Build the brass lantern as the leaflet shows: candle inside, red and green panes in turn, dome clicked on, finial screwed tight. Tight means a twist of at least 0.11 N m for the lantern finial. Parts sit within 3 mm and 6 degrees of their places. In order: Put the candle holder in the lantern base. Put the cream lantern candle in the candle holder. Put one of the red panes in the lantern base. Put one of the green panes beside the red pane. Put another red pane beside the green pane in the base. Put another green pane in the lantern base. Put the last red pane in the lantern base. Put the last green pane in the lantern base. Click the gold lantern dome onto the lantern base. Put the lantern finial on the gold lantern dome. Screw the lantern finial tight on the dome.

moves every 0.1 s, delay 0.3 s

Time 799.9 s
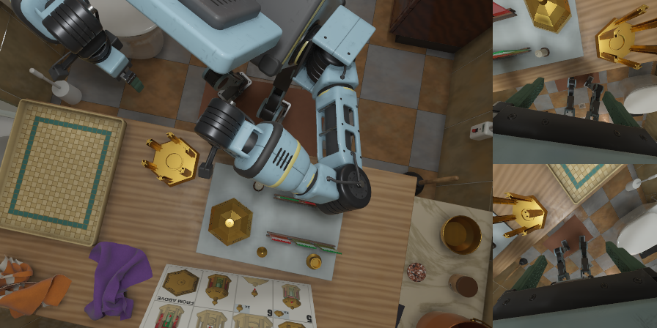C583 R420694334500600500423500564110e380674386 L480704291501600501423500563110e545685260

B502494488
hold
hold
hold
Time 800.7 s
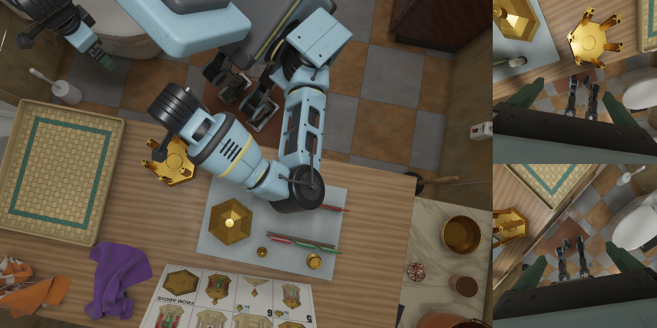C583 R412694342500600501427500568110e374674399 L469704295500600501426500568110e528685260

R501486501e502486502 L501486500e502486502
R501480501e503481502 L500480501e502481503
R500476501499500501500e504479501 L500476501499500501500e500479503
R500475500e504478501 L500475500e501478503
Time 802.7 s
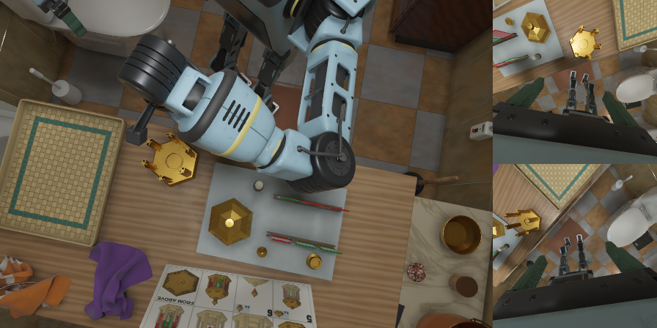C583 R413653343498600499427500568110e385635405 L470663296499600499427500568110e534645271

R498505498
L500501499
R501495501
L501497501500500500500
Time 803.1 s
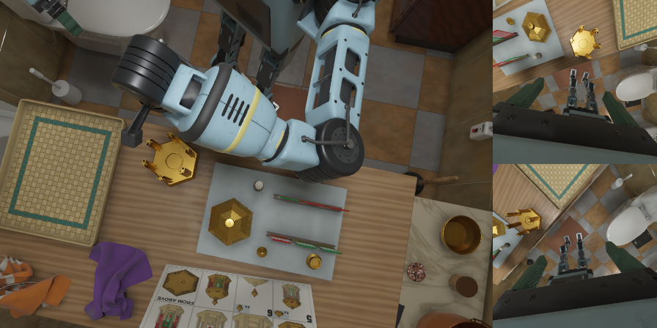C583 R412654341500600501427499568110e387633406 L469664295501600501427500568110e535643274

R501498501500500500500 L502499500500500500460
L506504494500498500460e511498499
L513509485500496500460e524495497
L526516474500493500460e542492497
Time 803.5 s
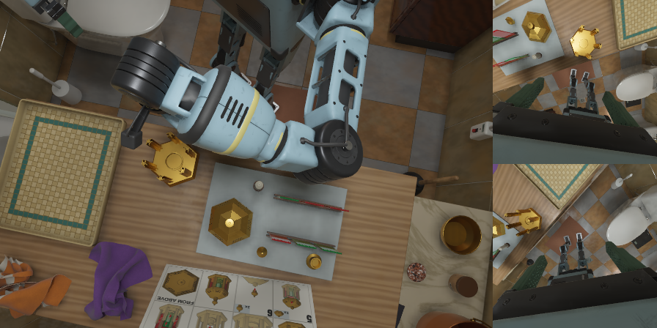C583 R412653342500600501427500568110e387632406 L470664295501600501426500568099e535643274

R501500500 L536523465500490500471e555492499
L541525460500489501500e557499501
L542528458500488500500e551512501
L541529458500488500500e545520502
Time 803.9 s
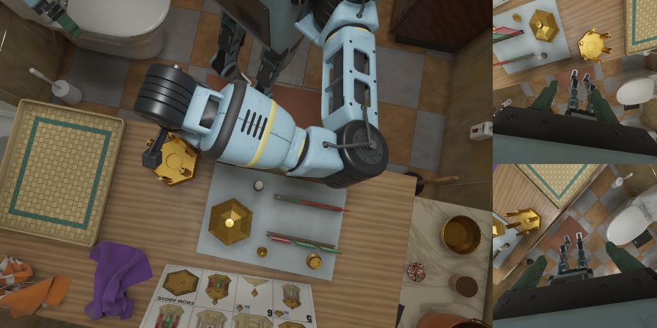C583 R412653342500600500427500568110e388632406 L479670284501600501420500560049e552640273

L541528457499488500500e542520504
L542528457499488500500e538518507
L542529457500488500500
L541526457499488500500
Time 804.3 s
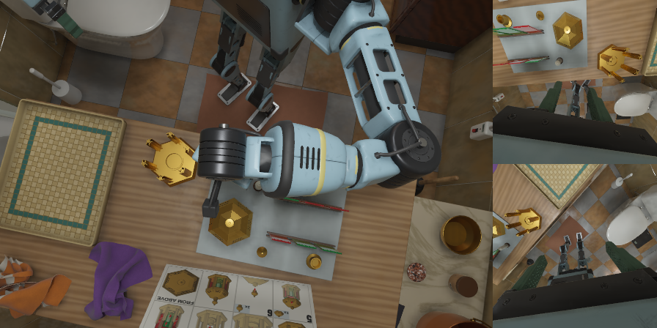C583 R412653341500600500427500568110e388632406 L498683266500600501411499545048e572647274

L540530457500488499500
L540530457500488500500
L541529457499489500500
L543529457499488500500
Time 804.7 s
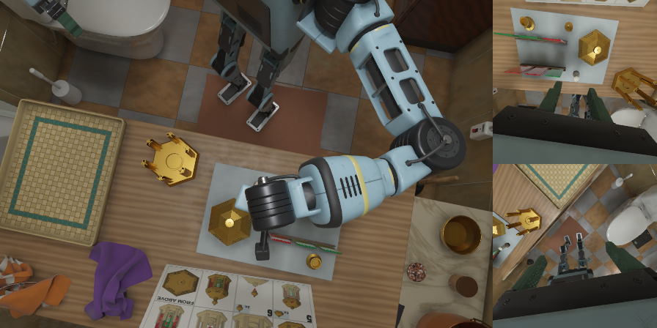C583 R412653342500600501427500568110e388632406 L516696248500600502404500528048e585654278

L542528457499488500500
L540529458499489500500
L539531459499489500500
L534531463499490500500
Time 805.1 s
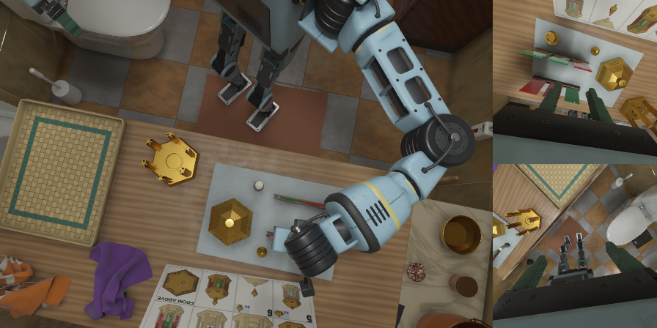C583 R412653342500600500427500568110e388632406 L537710227500600501400500508048e591659281

L528531470499491500500
L516526481
L505519492500498500500
L499510498
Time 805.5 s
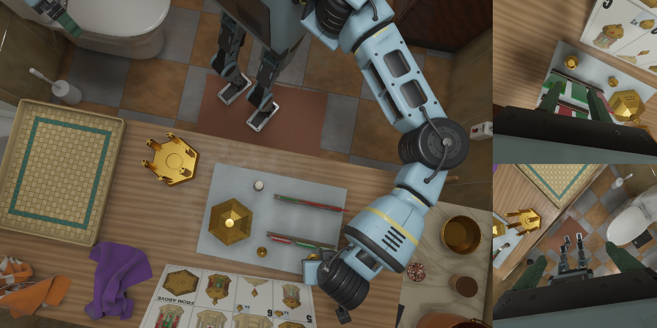C583 R412653341500600500427500568110e388632406 L551724212500600501400500494048e589662280

hold
hold
hold
L499506500499500500500
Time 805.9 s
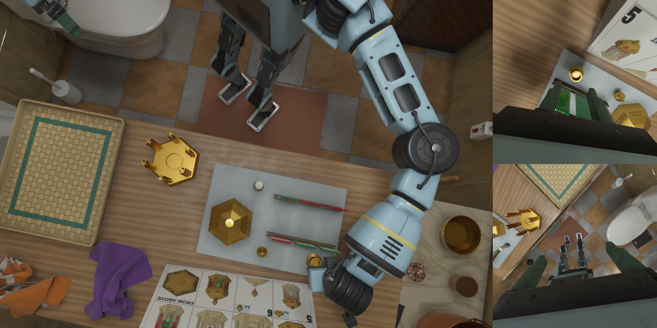C583 R412653342500600500427500568110e388632406 L552728211500600502400500493048e588664279

L498514501
L499524501
L499531500
L499531500e495505497
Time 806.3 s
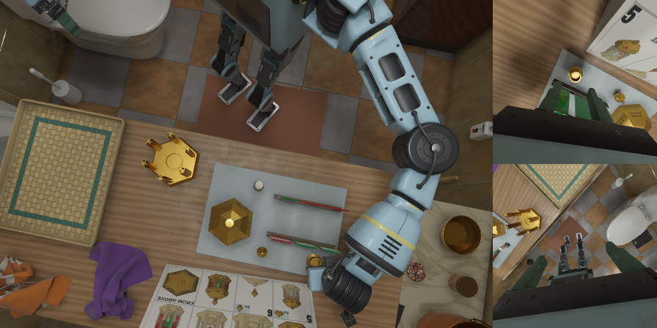C583 R412653342500600500427500568110e388632406 L551731212500600501400500493048e588664279

L499527500499500500500e495504498
L500520500
L500511500
L501508501
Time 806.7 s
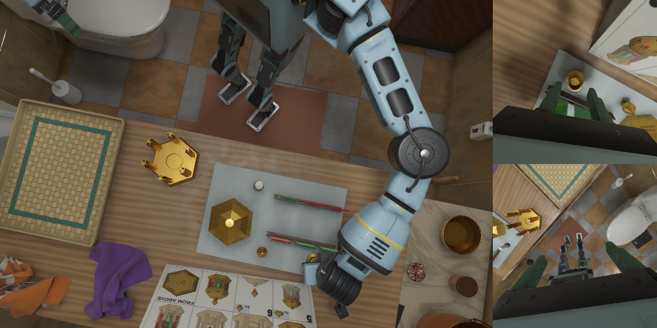C583 R412654341500600501427499568110e387633406 L551744212500600501400500493048e585668278

hold
hold
L500499500500500500478
hold
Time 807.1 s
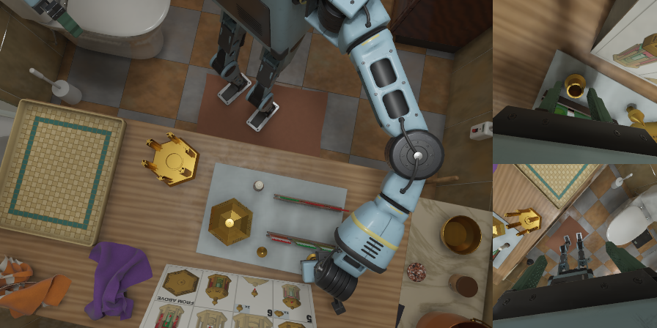C583 R412653341500600501427500568110e388632406 L551747212500600500400500493048e584669278

L500500500
hold
L500500500500500500495
hold
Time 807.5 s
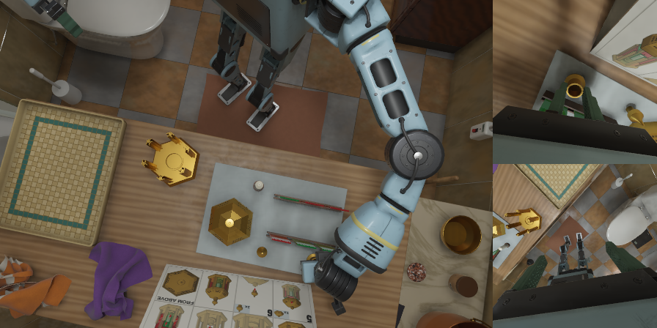C583 R412653342500600500427500568110e388632406 L551747212500600500400500493029e584669278

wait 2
L500490500
L500478500
L499462501
L499451502
L497446503
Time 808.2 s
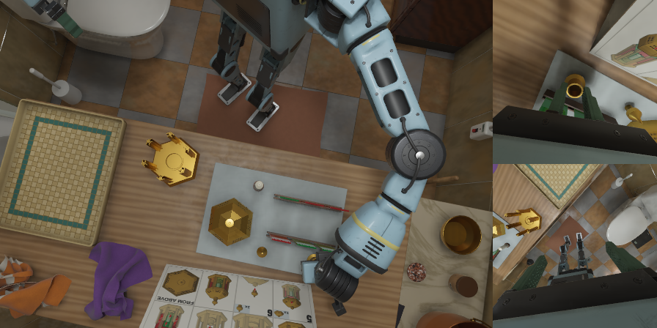C583 R412653341500600501427500568110e388632406 L551741212500600500400500493029e586667278

L492447506
L483452512
L473458519
L460468528
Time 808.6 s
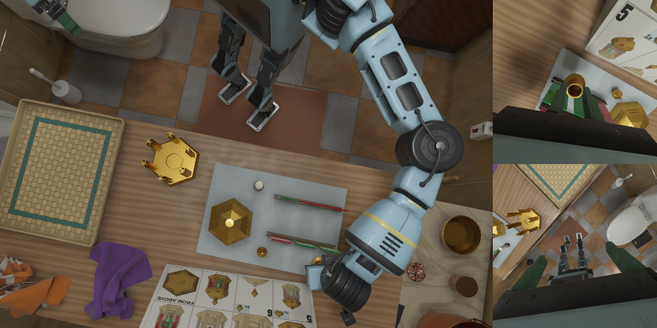C583 R412653342500600501427500568110e388632406 L549720213500600500400500493029e589662280

L451478535e492492496
L447490538e487493494
L445498539
L445500539
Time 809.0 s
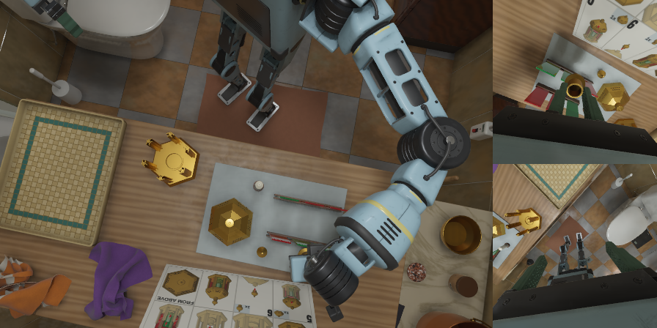C583 R412653342500600501427500568110e388632406 L531706226500600500400500493029e588658279

L445501539
L445501540
L445501541e465495490
L445500540e461493491
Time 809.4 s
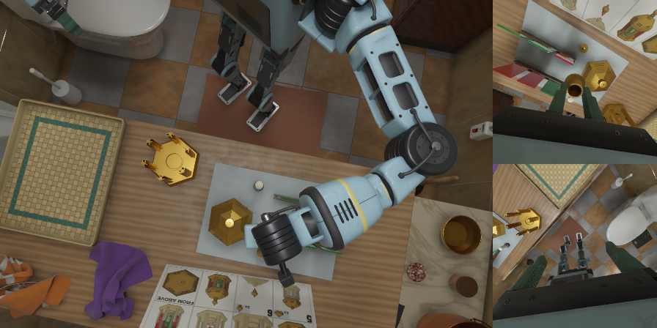C583 R412653342500600501427500568110e388632406 L510706241500600500400500493029e579657275

L445499540e456494493
L445500541e453496495
L447501540e451497498
L447503540e448499501
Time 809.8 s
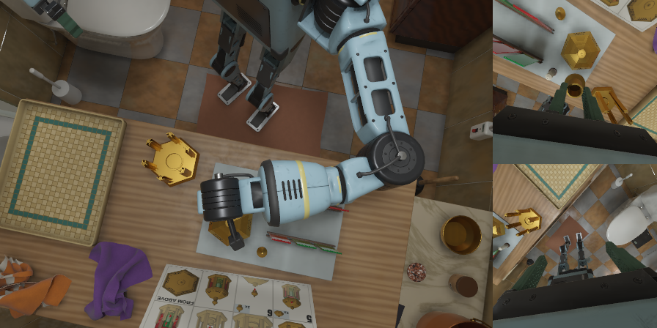C583 R412653342500600500427499568110e387632406 L483705260500600500400500493029e561655271

L447502538e447498506
L450507537e449501509
L457511531e456504510
L473515519e473507506
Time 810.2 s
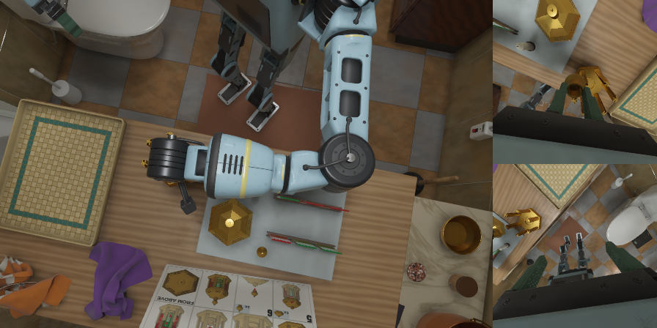C583 R412653341500600501427499568110e388632406 L462707275500600500400500493029e539654271

L489515507e489507502
L499509500
L501502499
hold
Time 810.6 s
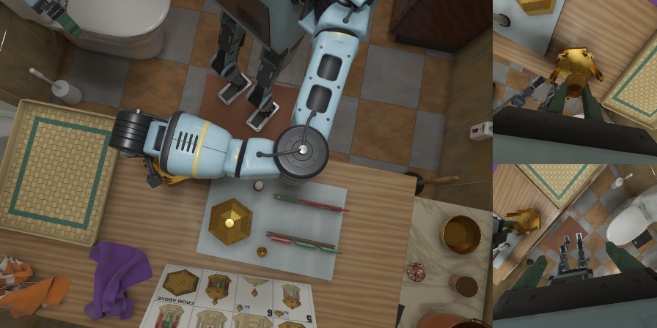C583 R412653342500600501427500568110e387632406 L449713284500600500400500493029e526656274

hold
L500510499
R500500500 L500521497501500500500
L500533497
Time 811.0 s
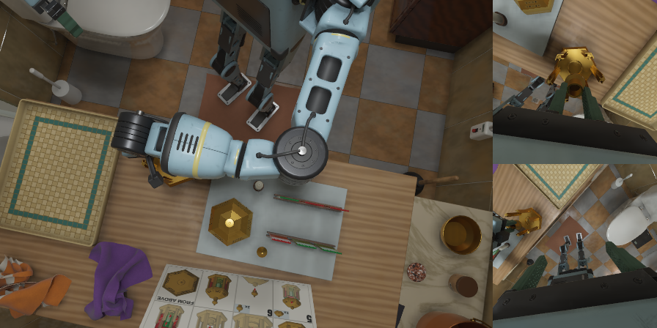C583 R412653342500600500427500568110e388632406 L449713284500600500400500493029e526656274

L500539499
L500542500
L501539500
L501529500
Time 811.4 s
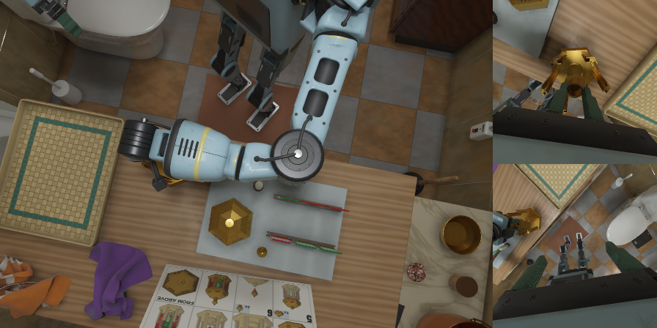C583 R412653342500600501427500568110e387632406 L449729283500600501400500493029e525663274

L500518500
L500508500
hold
hold
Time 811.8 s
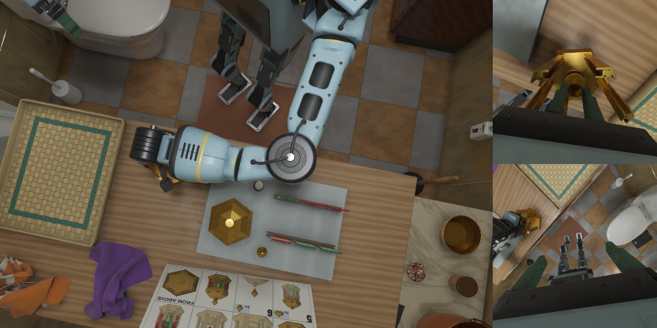C583 R412653342500600500427500568110e387632406 L449739283500600501400500493029e525670275

hold
L500500500
hold
L501500500
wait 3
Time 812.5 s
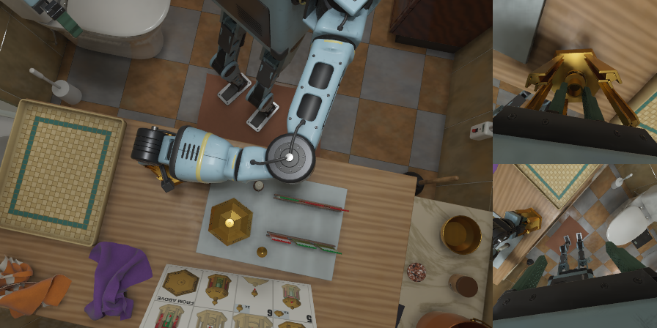C583 R412653342500600500427500568110e387632406 L450740283500600501400500493029e525670275

L499502500
L498504499499500501500
L498506500
L499505500500500500515
L500503500500500500512
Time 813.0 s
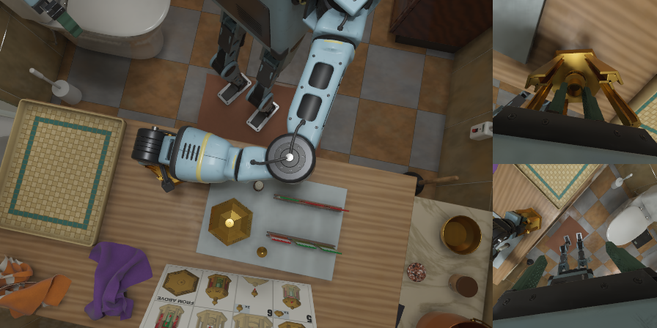C583 R412653342500600500427500568110e387632406 L449741283499600500400499493029e525671275

hold
hold
hold
hold
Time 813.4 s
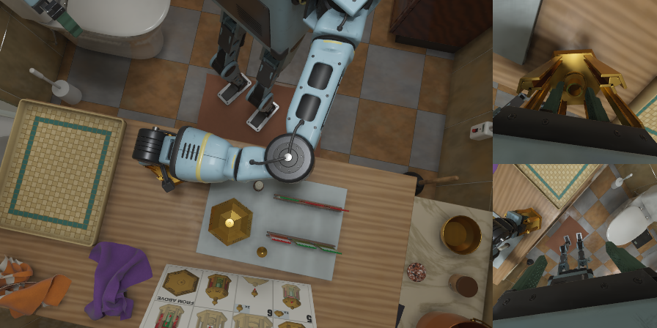C583 R412653342500600500427500568110e387632406 L449742283499600500400499493041e525671275

L500491500
L500480500
L500464500
L501454500
L504450498500498500500e506472498
L510452497500495499500
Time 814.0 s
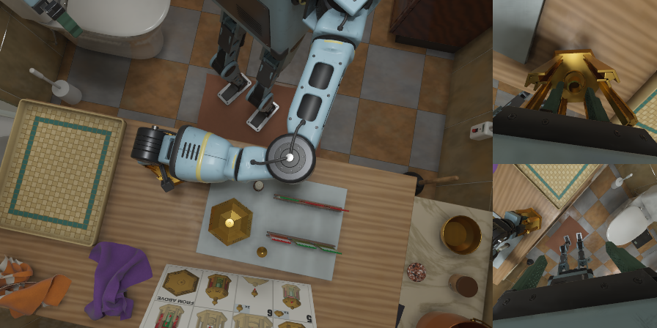C583 R412653342500600500427500568110e387632406 L449736283499600500400499493041e525667274

L526461492500488499500
L543476487501480500500
L554491483501474500500
L559504482501472500500
